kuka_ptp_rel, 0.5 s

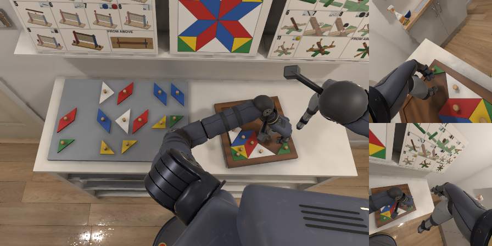R joints 116 6 -84 104 -99 98 -83, 433 86 465, 0 0 -100, 100 0 0, 96, tips 15 -12 123, 21 106 124, 4 106 125, -13 107 122, -28 104 102. L joints 24 23 -30 93 52 -72 -36, 515 101 76, 0 0 -100, -44 90 0, 22, tips 15 -28 125, 24 -65 125, 7 -66 126, -10 -40 66, -21 -39 60. Torso joints 834. Base. Camera -24 141 1057, 33 25 -91, 65 -76 3

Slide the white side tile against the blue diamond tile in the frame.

L: PTP_REL {A1 -12.34, A2 7.67, A3 9.34, A4 11.54, A5 -5.80, A6 3.55, A7 14.36}
L: GRIP(22.4)
